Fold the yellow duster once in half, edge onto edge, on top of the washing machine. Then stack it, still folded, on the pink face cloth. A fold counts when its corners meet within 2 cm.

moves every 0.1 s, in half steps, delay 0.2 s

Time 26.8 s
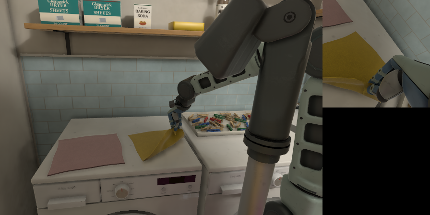C518 R517589455505599489458512590000t513527603i517536603m503536604r490538602l477539592e594502365

R491498553494534498500
R494502553492534497500
R494506550491534499500
R495510551493534500500
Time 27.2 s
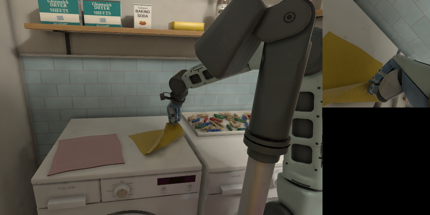C518 R515589467503598482483518597000t513527603i517536603m503536604r490538602l477539592e590504379

R496516549493534500500
R497518545493534500500
R500524544492534501500
R502528538493532503500
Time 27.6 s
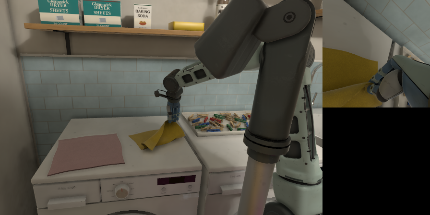C518 R514592478498597476509525596000t513527603i517537603m503536604r490538602l477539592e585508393

R501532536493534503500
R504536532493534503500
R506540526493534503500
R505542521493532503500
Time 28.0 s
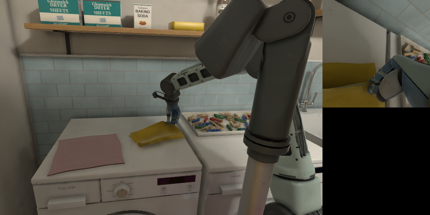C518 R514600486489595471533531589000t514528603i517537604m503536604r490538602l477539592e581512403

R503528512496520502500
R503508502
hold
hold
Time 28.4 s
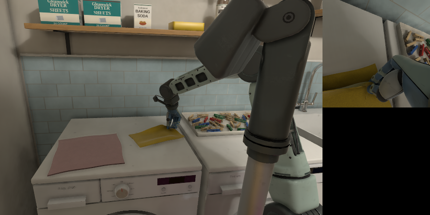C518 R514606489483594470545534582000t514528603i517537604m503536604r490538602l477539592e579515408

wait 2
Rt505537479i497481488m501492494r500502500l499502500
Rt502523490i499495496m500503498r499510501l498508501
Rt499500500i500515502m500517501r499517501l498516501
Rt499490502i500520502m500520501r499518501l500520500
Rt499486502i501521500m500517501r501511499
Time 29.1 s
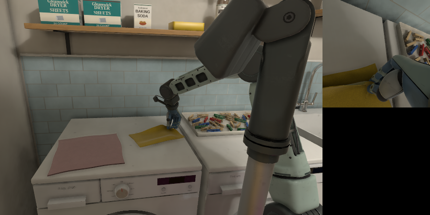C518 R514606489484594470545534582000t513530602i517542605m503542604r489547603l475547593e579515408

Ri500514500m500512501r501508499
Rt500495500i500505499m500506500l501504499
Rt500499500
Ri500499500
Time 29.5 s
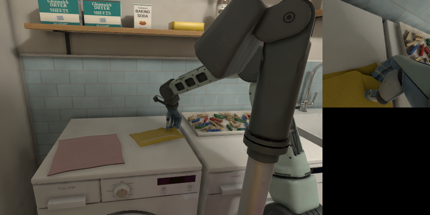C518 R514606489484594470545534582031t512517604i517562605m503560605r490560602l476562592e579515408

Rt500501500
R502498501505500496500m500499500
R503500507516500492500
R503500512525500486500
R504500518530500482500
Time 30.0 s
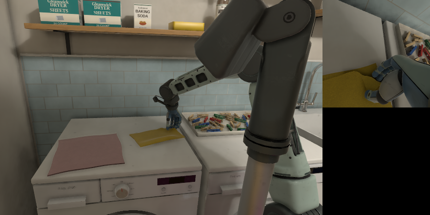C518 R515606490486596475546528584030t513518604i517561605m503561605r490561602l477563591e578515407

R503502520533500482500
R503502520535500483500
R503498520532500483500
R504498518529500484500
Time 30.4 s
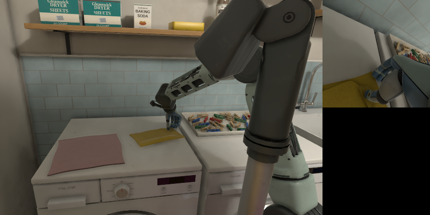C518 R516607496499600499548502588030t513518604i517561605m503560605r490561602l477563591e572515404

R503498512524500488500
R502500504512500494500
R501494498504500498500
R501482498
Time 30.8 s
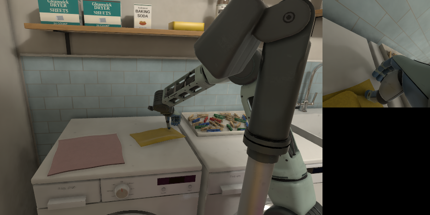C518 R517607499508599515547483587030t512518604i517561605m503560605r490561602l477563591e568516403

R501466498499500502500
R502446501496500502500
R502434504492500504500
R502434504490500507500
